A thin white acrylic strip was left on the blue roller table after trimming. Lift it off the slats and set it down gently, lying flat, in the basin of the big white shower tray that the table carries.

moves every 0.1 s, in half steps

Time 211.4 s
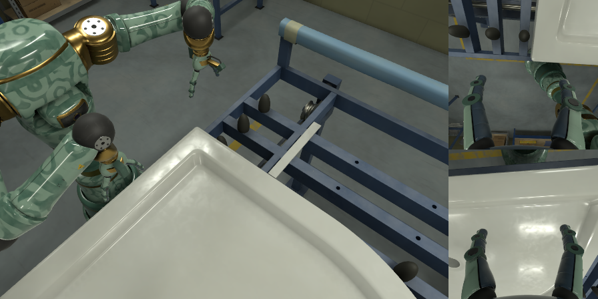C554 R443643333500600500566500575083t500451596i500549597e394626302 L485636401500600500434500425083t500550596i500451597e475620457

R497498499 L496498500
R497504499 L497504499
R496516500e502518499 L497516499e503518496
R496532500e503536498 L497530499e504536495
R497544499e503546496 L497544499e504546495
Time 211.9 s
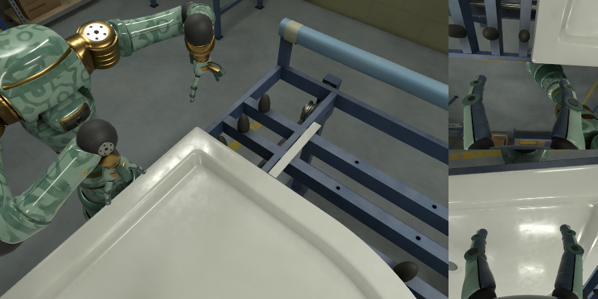C554 R443649333500600500566500575083t500450596i500549597e394630302 L485642400500600500434500425083t500550596i500451597e475624457

R498554501e501548497 L497552499e502548499
R497546499e501542497 L497544502e502540499
R497536499e503538496 L497536502e503536498
R496536500e504540495 L496536500e504540495
R496542500e504544495 L497542499e506546494
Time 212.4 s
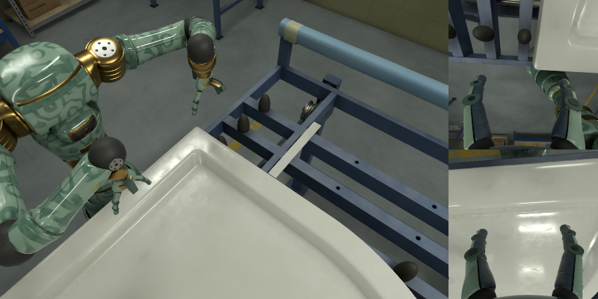C554 R443661333500600500566500575083t500450596i500549597e395642301 L485654401500600500434500425083t500550596i500451597e475635457

R497542499e504544495 L497542499e504548495
R498538501e505542497 L496538500e504544495
R497526502e507534496 L497526502e506538494
R496512500 L497512502
hold
